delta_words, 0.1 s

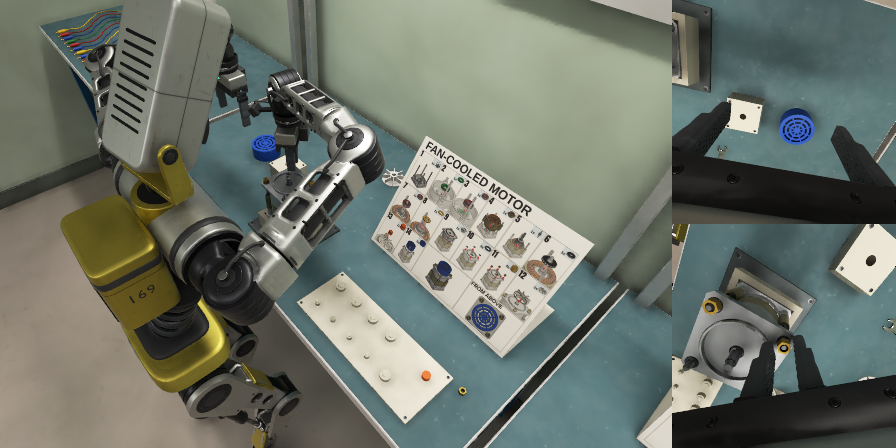R -110 683 849, 0 100 0, 11 0 99, 21. L -272 637 1005, 0 100 0, -64 1 77, 110. Base. Camera 863, 0 73 68, 100 0 0

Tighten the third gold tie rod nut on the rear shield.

R ccw 29 L right 0 B500500500
